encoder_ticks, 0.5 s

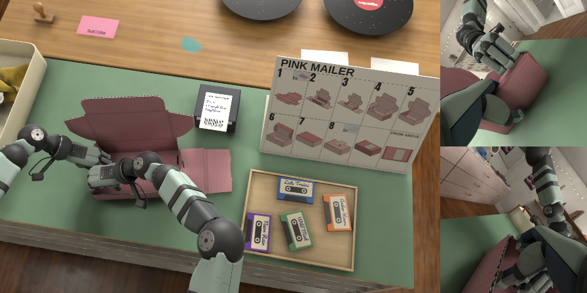R joints 106 15 47 74 -10 -38 -85, 540 57 51, 1 34 -94, -5 94 34, 34, tips 13 -11 103, 17 35 53, 5 35 52, -8 32 49. L joints 98 16 43 47 -8 -65 -92, 601 70 19, -3 -20 -98, 9 97 -20, 16, tips 12 -26 104, 18 -55 105, 4 -54 105, -11 -52 102. Torso joints 617. Base. Camera 225 -263 1100, 38 0 -92, 1 -100 1
3254,2216,2585,2892,1934,1618,1084,34,13,-11,103,17,35,53,5,35,52,-8,32,49,3164,2226,2538,2579,1962,1314,999,16,12,-26,104,18,-55,105,4,-54,105,-11,-52,102,617,0,0,2048

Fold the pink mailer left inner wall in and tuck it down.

3235,2202,2577,2871,1945,1610,1087,32,13,-11,103,17,35,54,4,33,57,-8,31,49,3163,2223,2541,2566,1964,1303,1003,14,13,-27,104,18,-55,106,4,-53,105,-11,-51,102,616,0,0,2048
